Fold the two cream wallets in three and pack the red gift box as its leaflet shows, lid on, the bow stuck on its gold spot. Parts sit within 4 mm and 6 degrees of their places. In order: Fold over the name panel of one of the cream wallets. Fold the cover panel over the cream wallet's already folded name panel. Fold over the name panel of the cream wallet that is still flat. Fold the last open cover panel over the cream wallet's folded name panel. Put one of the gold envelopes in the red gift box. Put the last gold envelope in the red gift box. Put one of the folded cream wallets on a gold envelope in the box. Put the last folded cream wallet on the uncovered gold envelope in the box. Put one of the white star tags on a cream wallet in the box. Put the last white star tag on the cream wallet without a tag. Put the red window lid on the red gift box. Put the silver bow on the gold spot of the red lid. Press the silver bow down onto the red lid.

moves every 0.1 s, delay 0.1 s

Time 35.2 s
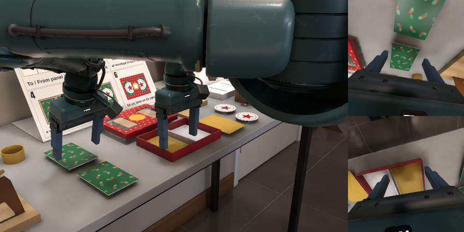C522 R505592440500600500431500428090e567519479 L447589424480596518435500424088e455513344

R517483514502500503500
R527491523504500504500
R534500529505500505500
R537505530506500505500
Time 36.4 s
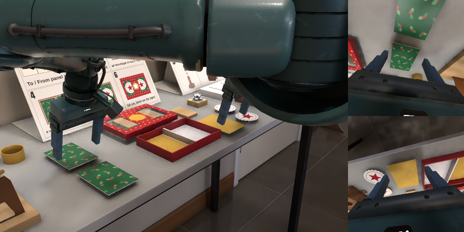C522 R542590470480596518432500427091e617514491 L448589425480596518434500424088e455513344

R502501501500500500500
hold
R500500500
hold
R500504500
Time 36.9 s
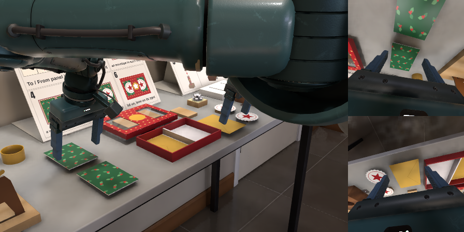C522 R542590471480596518432500427091e618514491 L447589424480596518435500424088e455513344

R501509500
R501515500
R501517500
R501516501
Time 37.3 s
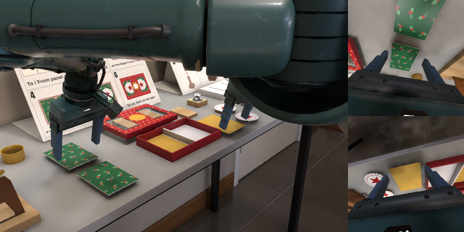C522 R542596471480596518432500427091e617516491 L448589424480596518435500424088e455513344

R500511501
R500505499
hold
R500500500
